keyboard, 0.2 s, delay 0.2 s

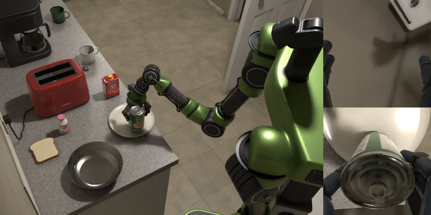R -45 1210 1013, 0 100 0, 86 0 51, 67, tips 0 -43 145, 12 41 146, -12 41 146. L 45 1305 307, -40 88 -26, 90 33 -28, 126, tips 0 75 145, 12 -74 147, -12 -74 147. Camera 2216, 4 75 66, 100 -6 0

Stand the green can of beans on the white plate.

R> f5 x15
